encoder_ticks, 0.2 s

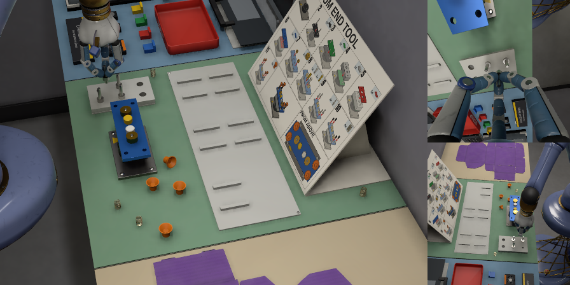R joints 7 26 52 115 -26 51 -75, 385 231 104, 0 0 -100, -69 72 -1, 4, tips 0 -10 147, 8 5 147, -9 5 146. Torso joints 538. Base. Camera 231 -1067 1092, 22 69 -69, 95 -30 0
2132,2339,2639,3360,1748,2631,1195,4,0,-10,147,8,5,147,-9,5,146,538,0,0,2048

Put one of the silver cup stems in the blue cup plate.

2218,2299,2653,3358,1789,2663,1124,0,0,-5,144,0,0,143,-3,1,143,538,0,0,2048
